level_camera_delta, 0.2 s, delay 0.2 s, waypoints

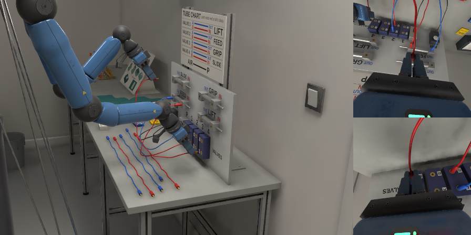R 71 652 1572, 54 82 20, -35 0 94, 10. L -101 390 1765, 54 82 20, -35 0 94, 11. Base. Camera 734, 1 31 95, 100 -2 0

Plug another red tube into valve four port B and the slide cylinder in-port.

R506507502500500499490 L499499499499498499489 B500500500
